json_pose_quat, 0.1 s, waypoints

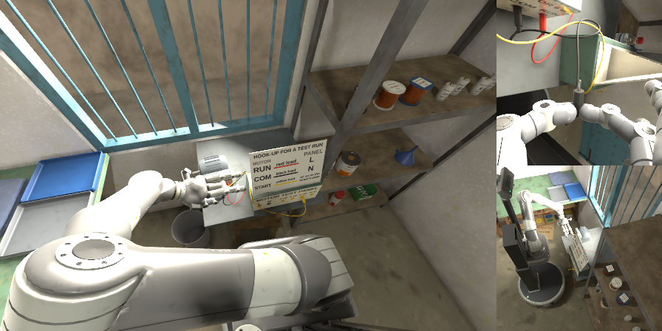R 376 192 180, 16 -74 -66, 12 -65 75, 3, tips 0 -16 157, 30 95 176, 0 10 160, -30 94 177. Base. Camera 11 147 870, 58 -8 -81, -13 -99 0
{"arm": {"position": [0.376, 0.192, 0.180], "rotation": [0.411, 0.906, 0.089, 0.047], "gripper": 0.003, "thumb": [0.000, -0.016, 0.157], "index": [0.030, 0.095, 0.176], "middle": [0.000, 0.010, 0.160], "ring": [-0.030, 0.094, 0.177]}, "base": [0.000, 0.000, 0.000]}

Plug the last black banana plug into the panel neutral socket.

{"arm": {"position": [0.336, 0.159, 0.156], "rotation": [0.418, 0.903, 0.087, 0.044], "gripper": 0.000, "thumb": [0.000, -0.001, 0.148], "index": [0.030, 0.094, 0.176], "middle": [0.000, -0.014, 0.143]}}
